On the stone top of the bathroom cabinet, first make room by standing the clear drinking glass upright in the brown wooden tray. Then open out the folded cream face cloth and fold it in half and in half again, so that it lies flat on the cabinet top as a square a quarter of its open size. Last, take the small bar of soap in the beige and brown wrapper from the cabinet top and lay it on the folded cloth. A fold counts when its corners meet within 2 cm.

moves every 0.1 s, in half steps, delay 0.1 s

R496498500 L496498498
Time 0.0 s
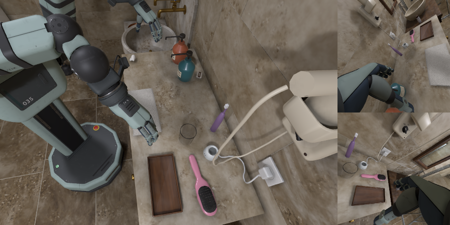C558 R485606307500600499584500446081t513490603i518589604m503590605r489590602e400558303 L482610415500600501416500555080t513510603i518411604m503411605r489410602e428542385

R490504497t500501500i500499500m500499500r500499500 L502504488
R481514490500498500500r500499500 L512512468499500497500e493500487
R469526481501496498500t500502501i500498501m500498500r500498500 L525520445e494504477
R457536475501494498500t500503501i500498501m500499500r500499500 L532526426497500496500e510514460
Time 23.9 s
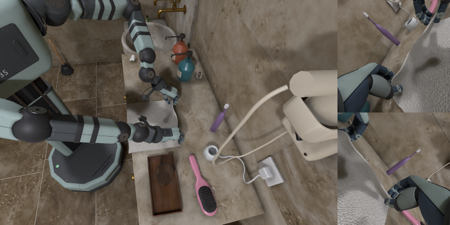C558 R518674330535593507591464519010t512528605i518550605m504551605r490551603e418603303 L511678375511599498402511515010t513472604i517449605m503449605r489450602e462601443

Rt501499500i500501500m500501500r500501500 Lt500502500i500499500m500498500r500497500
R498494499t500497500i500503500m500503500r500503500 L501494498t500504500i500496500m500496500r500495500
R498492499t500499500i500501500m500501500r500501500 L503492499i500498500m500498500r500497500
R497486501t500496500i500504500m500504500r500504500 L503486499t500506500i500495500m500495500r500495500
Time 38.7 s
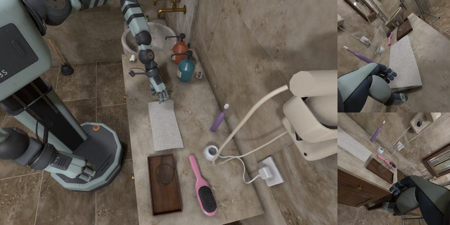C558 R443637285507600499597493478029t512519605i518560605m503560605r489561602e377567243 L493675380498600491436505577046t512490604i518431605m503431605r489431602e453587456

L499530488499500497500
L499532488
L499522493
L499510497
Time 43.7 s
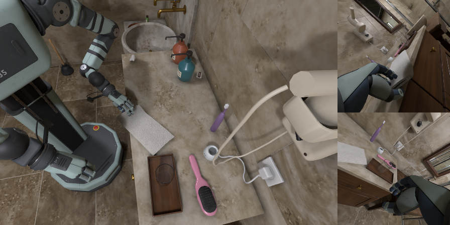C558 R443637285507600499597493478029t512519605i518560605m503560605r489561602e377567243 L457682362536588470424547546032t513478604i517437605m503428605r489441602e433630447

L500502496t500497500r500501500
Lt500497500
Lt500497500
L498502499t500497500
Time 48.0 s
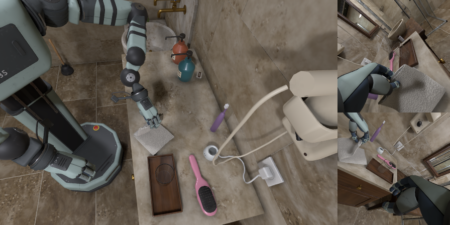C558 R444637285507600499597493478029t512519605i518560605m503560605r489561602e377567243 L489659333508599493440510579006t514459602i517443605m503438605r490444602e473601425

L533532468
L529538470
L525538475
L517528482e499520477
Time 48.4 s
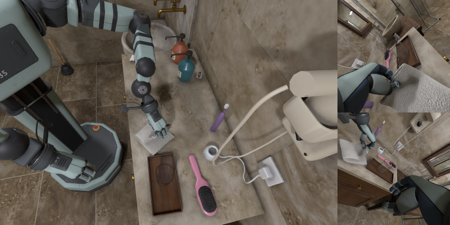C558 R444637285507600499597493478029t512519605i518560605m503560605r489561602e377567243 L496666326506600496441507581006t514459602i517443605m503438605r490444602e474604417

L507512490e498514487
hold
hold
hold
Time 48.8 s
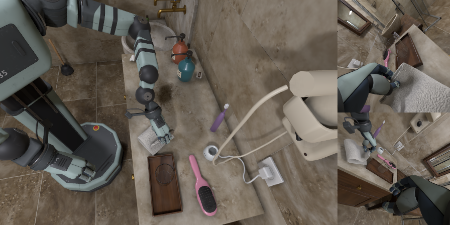C558 R444637285507600499597493478029t512519605i518560605m503560605r489561602e377567243 L498669324506600496442507581006t514459602i517443605m503438605r490444602e474605416

hold
hold
L499498502
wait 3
L498514499
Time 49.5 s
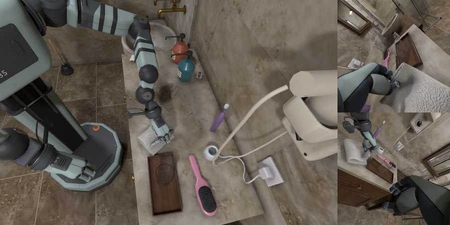C558 R444637285507600499597493478029t512519605i518560605m503560605r489561602e377567243 L498669324506600495442507581006t514459602i517443605m503438605r490444602e474605416

L499530497
L497536496
L497532496
L498520499
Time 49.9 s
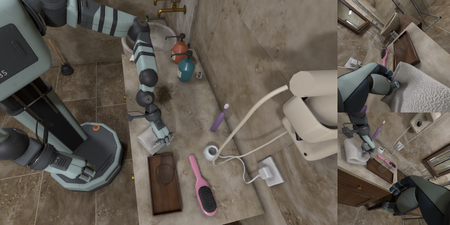C558 R444637285507600499597493478029t512519605i518560605m503560605r489561602e377567243 L498675324506600495441507581006t514459602i517443605m503438605r490444602e473608415

hold
Li500508498
hold
L497498501
L496484503
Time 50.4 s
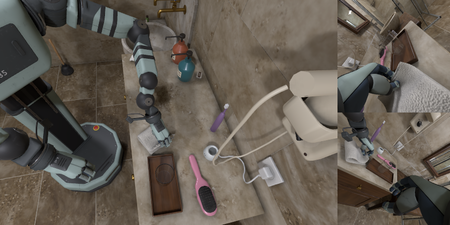C558 R444637285507600499597493478029t512519605i518560605m503560605r489561602e377567243 L498676323506600495442507581005t514459601i517443605m503438605r490444602e473608415

L496468503
L494460503501502498500e504490502
L493460505503504499500
L488468510503506499500
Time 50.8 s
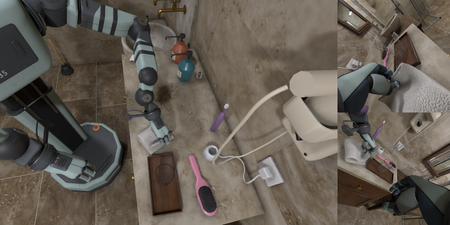C558 R444637285507600499597493478029t512519605i518560605m503560605r489561602e377567243 L497669324507600496443507582005t514459601i517443605m503438605r490444602e474606416

L485478510504508497500
L485496512
L486508513501502498500
L491510509
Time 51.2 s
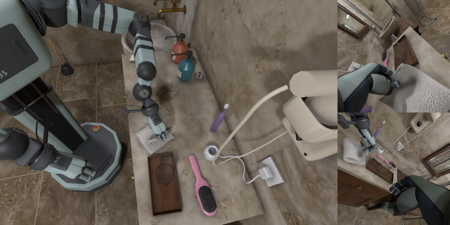C558 R444637285507600499597493478029t512519605i518560605m503560605r489561602e377567243 L494668327508600498446506584005t514459601i517443605m503438605r490444602e474604418

hold
hold
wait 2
L502508496
L506518492
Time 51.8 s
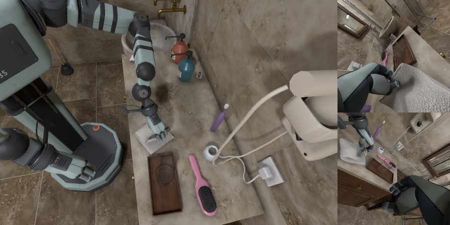C558 R444637285507600499597493478029t512519605i518560605m503560605r489561602e377567243 L494669327508600498446506584005t514459601i517443605m503438605r490444602e474605418

L507522490
L504522493
L503522495
L502518496
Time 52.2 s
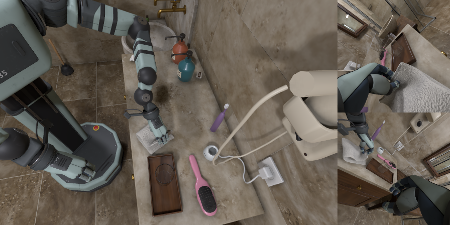C558 R444637285507600499597493478029t512519605i518560605m503560605r489561602e377567243 L496674325508600498446506584005t514459601i517443605m503438605r490444602e473607416

L502510496
L503504495
L506500494t499500500i500507499m500502500r500501500e498508490
L506496492t499511502i500504499m500504500
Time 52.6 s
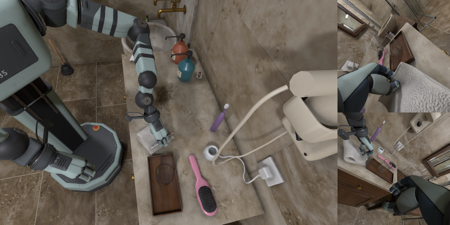C558 R443637285507600499597493478029t512519605i518560605m503560605r489561602e377567243 L497676324508600497446507584005t514459601i517443605m503438605r490444602e473608415

L506494492t498519503i500499500r500498501
L509492491i500501500m500505500r500500501
L509486491t499515501i500497500m500500501r500497500
L506474492i500495500m500497500r500496500
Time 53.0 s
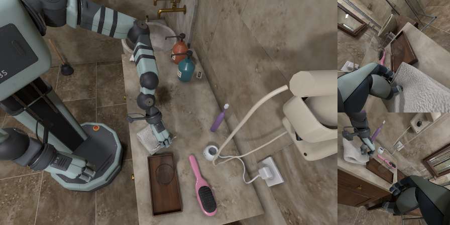C558 R444637285507600499597493478029t512519605i518560605m503560605r489561602e377567243 L499675322508600497446506584019t512476604i517444605m503443605r490443602e474608413

L503456495t500505500m500496500
L500440500t501500500i500499500m500499500r500499500
L505434512499492502500t500501500i500498500m500498500r500498500
L508438523497482501500m500498500r500498500e504480514
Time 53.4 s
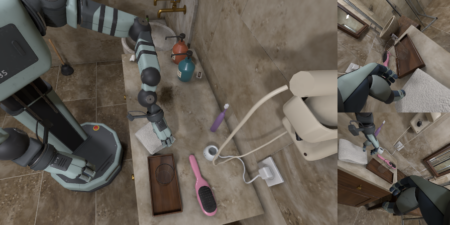C558 R444637285507600499597493478029t512519605i518560605m503560605r489561602e377567243 L500665321508600497445507584029t513482604i517440605m503440605r490440602e476602413

L512450533497474501500t500504500i500496500m500496500r500496500
L513460543496466503500t500502500i500499500m500498500r500498500
L514466546496464503500t500504500i500496500m500496500r500496500
L514470546496464503500t500502500i500499500m500499500r500498500
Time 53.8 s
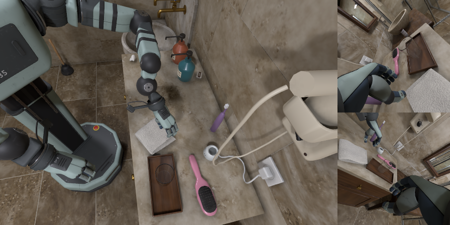C558 R444637285507600499597493478029t512519605i518560605m503560605r489561602e377567243 L503655329507600497429507570035t512485604i517437605m503437605r490436602e476599418

L511474535496472503500t500504500i500496500m500496500r500496500
L507480524497480501500
L502490513
hold
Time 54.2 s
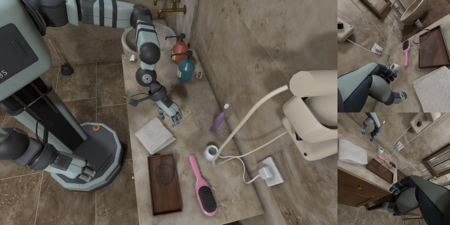C558 R444637285507600499597493478029t512519605i518560605m503560605r489561602e377567243 L506650336506600496417508555043t512488604i517433605m503433605r489432602e476596420

L497498501502500501500
hold
L497498501500500500500
hold
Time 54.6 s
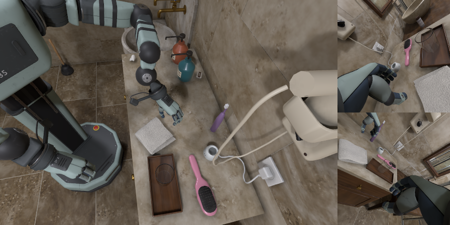C558 R444637285507600499597493478029t512519605i518560605m503560605r489561602e377567243 L506650336506600496417507555043t512489604i517432605m503432605r489432602e476596419

L499500502500498500500
L505498512500492500500
L514496525500484500500t500501500i500499500m500499500r500499500e498504504
L524494540500474500500
L530494550500466500500
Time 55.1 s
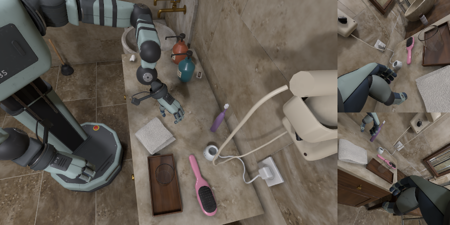C558 R444637285507600499597493478029t512519605i518560605m503560605r489561602e377567243 L508650340506600497412507547044t512489604i517432605m503432605r489431602e476596420

L533494554500464500500t500501500i500499500r500499500
L534494552500464500500t500502500m500499500r500499500e504480500
L534494552500462500500i500499500r500499500e508470498
L534492552499462502500i500499500r500499500e507466495
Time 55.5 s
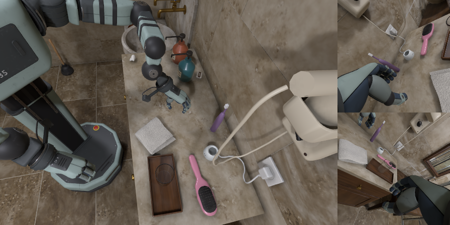C558 R444637285507600499597493478029t512519605i518560605m503560605r489561602e377567243 L517649351506600498403506522046t512490604i517431605m503431605r489431602e476592421

L531494553499464502500i500499500m500499500r500499500e505470496
L531494553500464500500t501501500i500498500r500499500e507466495
L531496553500464500500m500499500r500499500e506468489
L531494553500464500500t500501500m500499500r500499500e506472489
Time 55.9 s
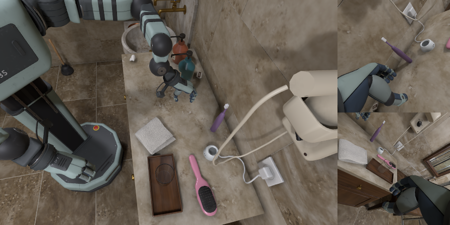C558 R444637285507600499597493478029t512519605i518560605m503560605r489561602e377567243 L525649363506600500400505494049t513491604i517430605m503430605r489430602e477585421

L527496553500464500500t500501500i500499500m500498500r500499500e503474486
L526496554500464500500t500501500r500499500e505472487
L526496554502464501500t500502500i500499500r500499500e506472480
L526498557503464504500r500499500e505476478
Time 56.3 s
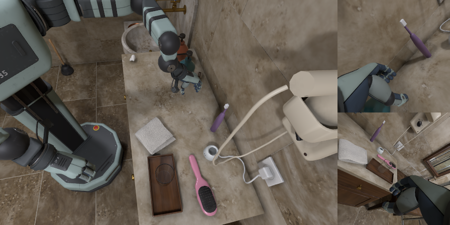C558 R444637285507600499597493478029t512519605i518560605m503560605r489561602e377567243 L531648374505600501406505467051t513492604i517429605m503428605r489428602e478579419

L528500562503464504500i500499500m500499500r500499500e504478480
L527500569504464505500t500501500i500499500r500498500e505482478
L526500570504464505500e505482473
L523502571504464505500t500501500i500499500m500499500e505484469
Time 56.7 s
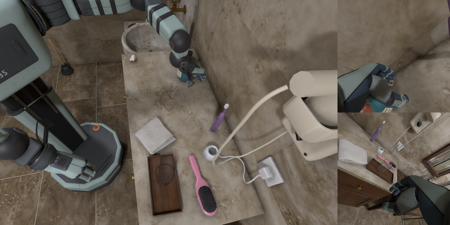C558 R444637285507600499597493478029t512519605i518560605m503560605r489561602e377567243 L538648389501600505418503443053t513494604i518428605m503427605r489427602e479574415

L523502571504464505500e504492466
L522502570504464505500t500501500i500499500e506500458
L520504574506464506500t500501500m500499500r500499500e507510447
L519502571506466506500t500501500i500499500e508522438
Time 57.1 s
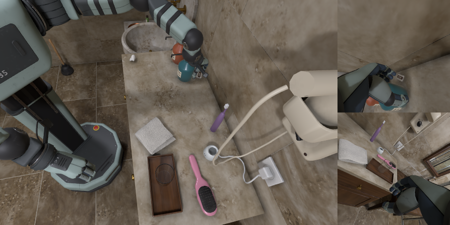C558 R444637285507600499597493478029t512519605i518560605m503560605r489561602e377567243 L544649404496600507437503423055t513494604i518427605m503427605r489426602e480573407

L513502552503474504500t500501500
L507500533502484501500
L503500529504488502500
L500502530504488502500e499542450
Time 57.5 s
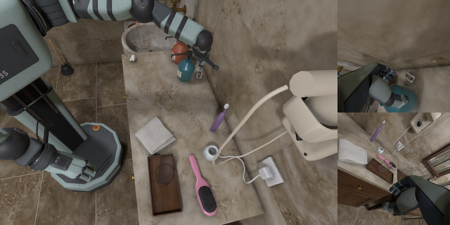C558 R444637285507600499597493478029t512519605i518560605m503560605r489561602e377567243 L548650415492599508451503413056t513495604i518426605m503426605r489426602e481579398

L501504528502486501500e496544448
L505498525500488500500e495550459
L507494522500488500500
L501496519502490501500
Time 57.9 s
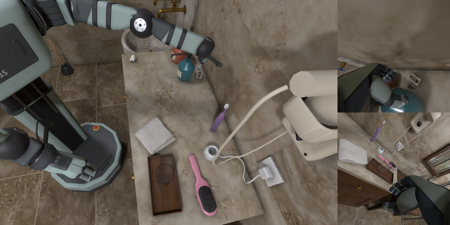C558 R444637285507600499597493478029t512519605i518560605m503560605r489561602e377567243 L550650421490599508459503409056t513495604i518426605m503426605r489425602e479589390

L495498513502494501500
hold
hold
hold
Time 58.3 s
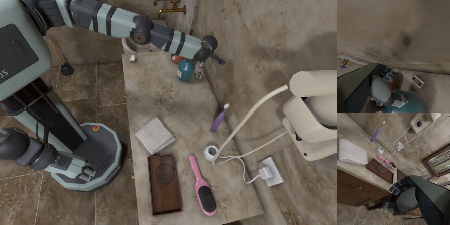C558 R444637285507600499597493478029t512519605i518560605m503560605r489561602e377567243 L551650423489599509463504407056t513495604i518426605m503426605r489425602e479591391

hold
hold
R497504501 L493502501
R497518501e499526497 L493516501e499518497
R497534501e499542497 L494534499e499534497
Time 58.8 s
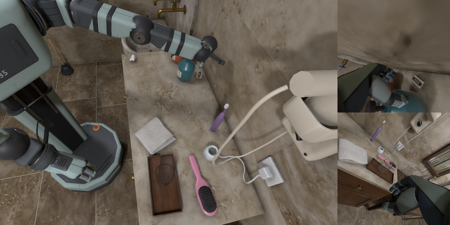C558 R444639285507600499597493478029t512519605i518560605m503560605r489561602e377569243 L551652423489599509463504407056t513495604i518426605m503426605r489425602e479592391

R498544499e498546499 L496544500e499544497
R498546499e500546500 L496544500e499546497
R497544501e498546499 L494540499e499546497
R497538501e498544499 L494536499e499542497
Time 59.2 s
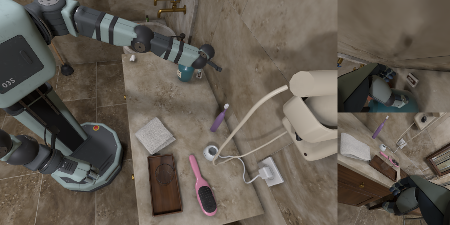C558 R444649285507600499597493478029t512519605i518560605m503560605r489561602e377579243 L551662423489599509463504407056t513495604i518426605m503426605r489425602e479602391

R497538501e498542499 L493538501e499542497
R497538501e500542500 L495536502e500542500
R497532501e498538499 L495530502e501540498
R497520501e497526501 L496518500e501528498
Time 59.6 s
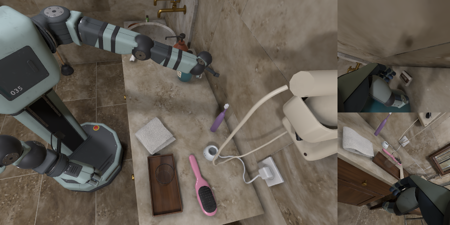C558 R444658285507600499597493478029t512519605i518560605m503560605r489561602e377587243 L551670423489599509463504407056t513495604i518426605m503426605r489425602e479610391

hold
hold
hold
hold
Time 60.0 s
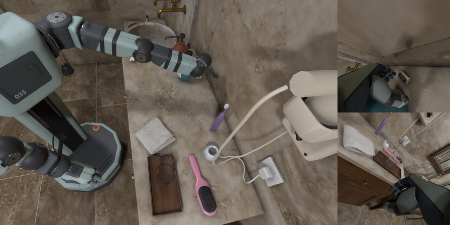C558 R443659285507600499597493478029t512519605i518560605m503560605r489561602e377588243 L551671423489599509463504407056t513495604i518426605m503426605r489425602e479611391

hold
L498508512t500501500i500499500m500499500r500499500
L504518527
L506522532t500501500i500499500m500499500r500499500
L505524530t500501500
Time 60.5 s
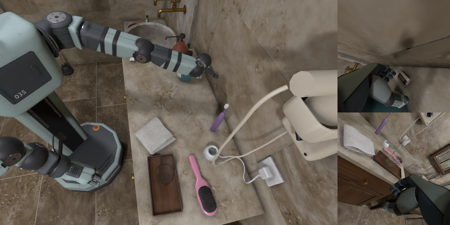C558 R444659285507600499597493478029t512519605i518560605m503560605r489561602e377588243 L552674426488599509463504407058t513496604i518425605m503425605r489425602e479615393

L503524520
L499520511501500498500
L495518504
L495518502
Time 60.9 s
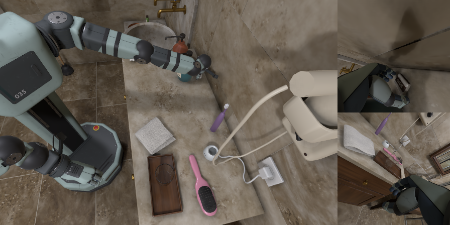C558 R444659285507600499597493478029t512519605i518560605m503560605r489561602e377588243 L553679430488599509463504407058t513496604i518425605m503425605r489425602e478619396

L496510500
L494506499
hold
hold
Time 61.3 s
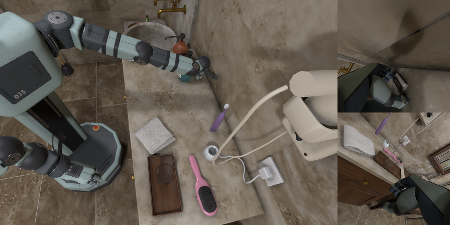C558 R443659285507600499597493478029t512519605i518560605m503560605r489561602e377588243 L553681430489599509463504407059t512497604i518425605m503425605r489425602e478619397

L496502500502502501500t501497500i500502500m500501500r500502500
L494500499t501493500i500504500m500502500r500506500
Lt501488500i500507500m500503500r500506500e501492494
Lt501486500i500507500m500504500r500505500
L495500502t501487500i500506500m500505500r500504500
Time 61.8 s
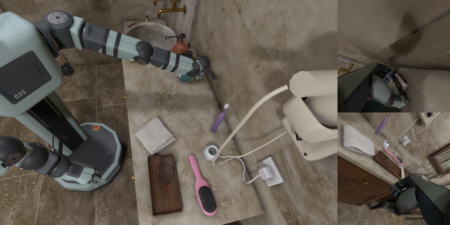C558 R444659285507600499597493478029t512519605i518560605m503560605r489561602e377588243 L553680430488599509462504407049t512491604i518430605m503427605r489430602e479618396

Lt501489499i500506500m500506500r500505500
Li500507500r500505500
L496498500t502489498i500508499m500504499r500504500
L493484496i500509499r500503500
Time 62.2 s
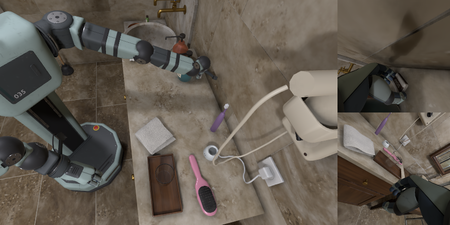C558 R443659285507600499597493478029t512519605i518560605m503560605r489561602e377588243 L553680430488599509462504407042t512487604i518432606m503432605r489436602e479618396

L492468489
L489458474t501489499
L487458461r500501500
L488466459
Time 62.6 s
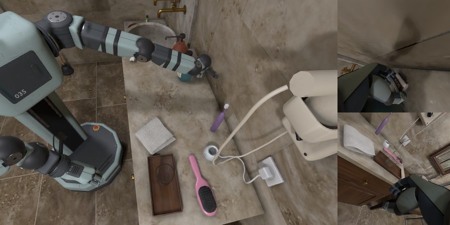C558 R444659285507600499597493478029t512519605i518560605m503560605r489561602e377588243 L553674426489599509462504407041t513487604i518432605m503433605r489438602e480610392

L489476469
L491488484
hold
hold
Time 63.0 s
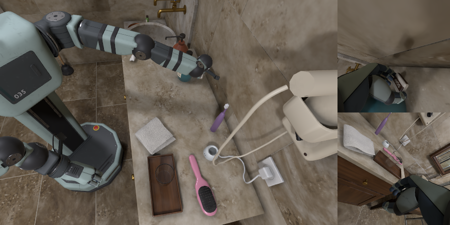C558 R444659285507600499597493478029t512519605i518560605m503560605r489561602e377588243 L551671421489599510462505408041t513487605i518432605m503433605r489438602e480607389

L495496502
L495496497500502500500
L495490475500504500500
L495486450500508500500
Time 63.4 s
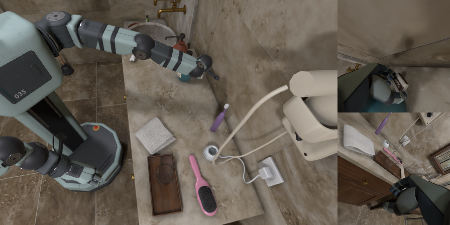C558 R444659285507600498597493478029t512519605i518560605m503560605r489561602e377588243 L552670419489599510461505408041t513487605i518432605m503433605r489438602e480606388

L490482425500512500500
L482478409500514500500
L467482408500516500500
L452486411499520502500
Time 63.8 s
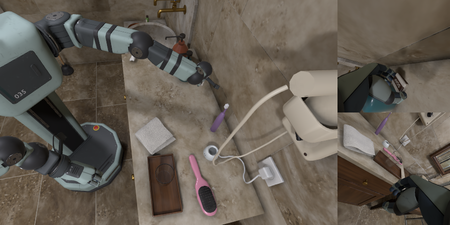C558 R444659285507600499597493478029t512519605i518560605m503560605r489561602e377588243 L548667401490599511452505413041t513487605i518432605m503433605r489438602e478595381

L441488415497524501500
L433490422498522499500
L431494421500522500500e487454495
L431496421500522500500
